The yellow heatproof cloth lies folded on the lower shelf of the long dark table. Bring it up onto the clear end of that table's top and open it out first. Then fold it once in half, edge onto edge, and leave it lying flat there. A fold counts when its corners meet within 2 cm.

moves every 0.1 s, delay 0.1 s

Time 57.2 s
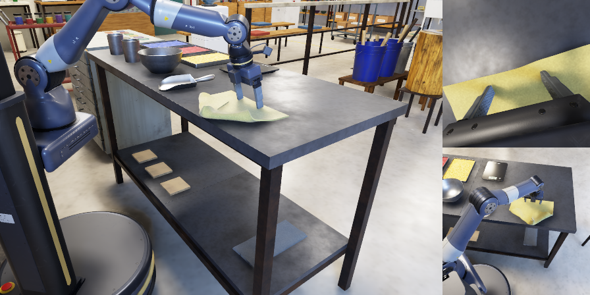C528 R520588494522597514554500416090e426507495

R485501491
R479501487500499500500
R474501484
R471501482500499500500
R470501482
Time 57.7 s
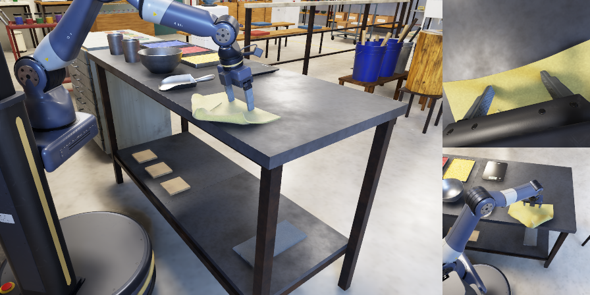C528 R510588488522596515555500416090e418499492

R469501481499499500500
R470502481499498501500
R471502482
R473502484
R477501486500499500500
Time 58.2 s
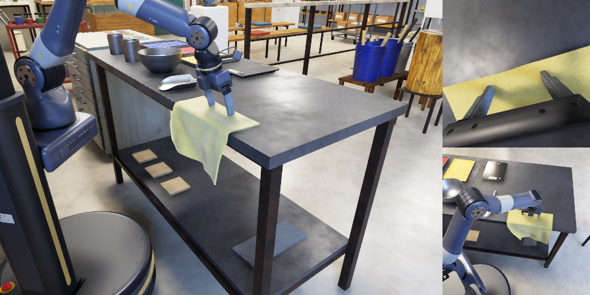C528 R494588478522597515557500418090e408491488

R484501490
R490502494
hold
R498501500
hold
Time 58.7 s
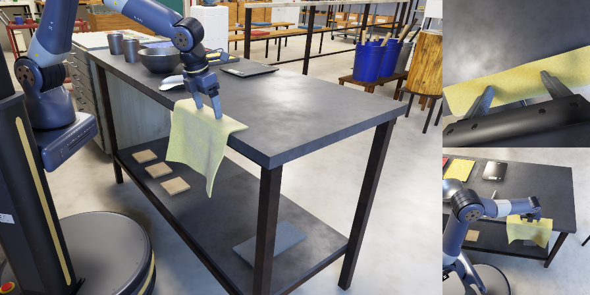C528 R488588474522596515557500418090e405489487

hold
hold
hold
R503502503
R507502506
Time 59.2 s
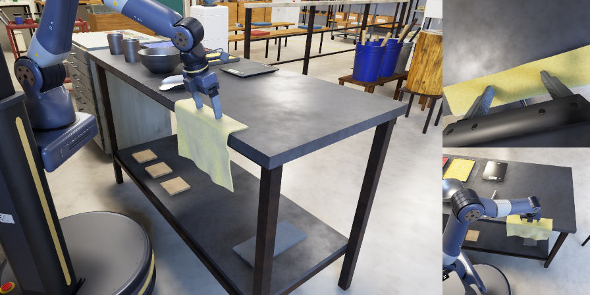C528 R488588474522596515557500418090e406489487

R514501511
R521502516
R527502521
R530502523
R531502523
